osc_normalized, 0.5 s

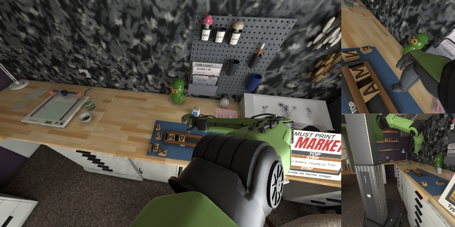R 348 -491 868, 14 -4 -99, 88 -45 14, 54, tips 15 12 124, 24 81 125, 7 81 126, -10 40 66. Base. Head -48 50. Camera 101 -58 1572, 43 -48 -77, -74 -67 0

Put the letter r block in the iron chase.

[0.030, -0.124, -0.099, 0.071, -0.032, -0.539, -0.13, 0.000, 0.000, 0.000, 0.000, 0.000, 0.000, 0.000, 0.000, 0.000, 0.000, 0.000, 0.000, 0.000, 0.000, 0.000, 0.000, 0.000]
